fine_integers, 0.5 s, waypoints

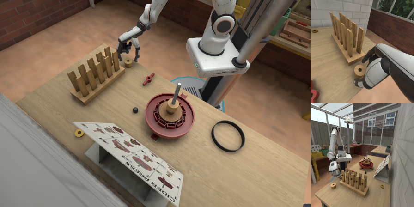R 586 -32 54, 7 40 -91, 98 -17 0, 47, tips 22 19 177, 22 114 178, 9 62 106, -14 57 93, -30 56 85. Base. Camera 635 768 783, -17 -51 -84, -98 20 8
58623,-3189,5358,-21711,-18225,-4592,4738,2163,1916,17657,2166,11414,17755,912,6154,10553,-1423,5681,9341,-3014,5566,8480,0,0,0

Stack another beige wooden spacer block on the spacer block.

58629,-3175,3377,-21730,-18212,-4621,3618,2172,2729,17661,2168,10656,17758,914,6154,10564,-1453,5702,9284,-2957,5527,8398,0,0,0
